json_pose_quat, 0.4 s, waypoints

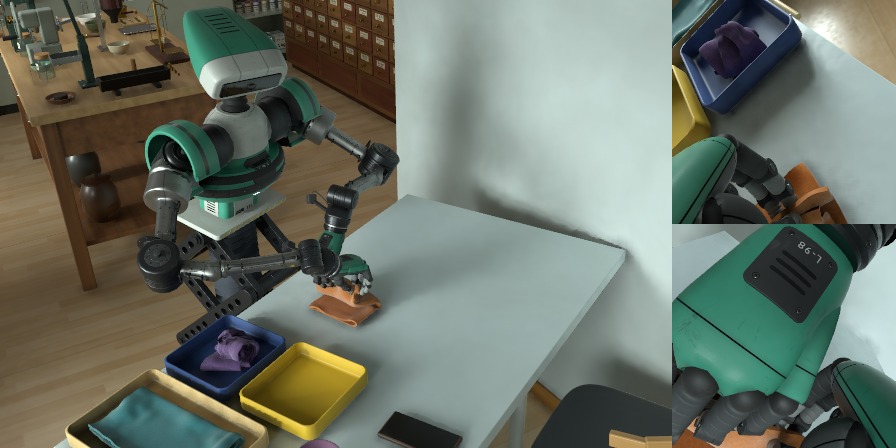R 455 -70 79, 2 22 -98, 11 97 22, 3, tips 16 43 122, 22 62 127, 4 61 127, -13 52 122, -27 54 109. L 366 -55 73, 3 22 -98, 11 97 22, 0, tips 17 -44 122, 22 -57 125, 4 -59 125, -13 -53 122, -28 -54 109. Base. Camera 1377 -1274 1075, -55 69 -47, 80 60 -6
{"right": {"position": [0.455, -0.070, 0.079], "rotation": [0.006, 0.054, 0.992, 0.109], "gripper": 0.003, "thumb": [0.016, 0.043, 0.122], "index": [0.022, 0.062, 0.127], "middle": [0.004, 0.061, 0.127], "ring": [-0.013, 0.052, 0.122], "little": [-0.027, 0.054, 0.109]}, "left": {"position": [0.366, -0.055, 0.073], "rotation": [0.008, 0.055, 0.992, 0.110], "gripper": 0.000, "thumb": [0.017, -0.044, 0.122], "index": [0.022, -0.057, 0.125], "middle": [0.004, -0.059, 0.125], "ring": [-0.013, -0.053, 0.122], "little": [-0.028, -0.054, 0.109]}, "base": [0.000, 0.000, 0.000]}

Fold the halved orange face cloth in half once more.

{"right": {"position": [0.458, -0.048, 0.100], "rotation": [0.006, 0.051, 0.994, 0.093], "gripper": 0.000, "thumb": [0.019, 0.063, 0.112], "index": [0.020, 0.043, 0.120], "middle": [0.005, 0.049, 0.121]}, "left": {"position": [0.369, -0.036, 0.089], "rotation": [0.006, 0.048, 0.994, 0.097], "thumb": [0.019, -0.063, 0.112], "index": [0.020, -0.044, 0.119], "middle": [0.005, -0.050, 0.121]}}
